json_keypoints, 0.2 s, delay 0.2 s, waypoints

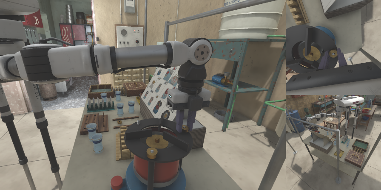R 915 -7 226, 0 0 -100, 88 47 0, 24. Base. Camera 885 -407 471, -24 91 -35, 97 26 2
{"arm": {"points": [915.3, -7.4, 346.0, 896.0, -17.1, 226.0, 934.9, 3.4, 226.1]}, "base": [0.0, 0.0, 0.000]}

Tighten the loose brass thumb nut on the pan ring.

{"arm": {"points": [915.8, -7.4, 344.0, 906.7, -2.0, 224.1, 924.2, -11.7, 224.0]}, "base": [-0.1, 0.1, 0.000]}
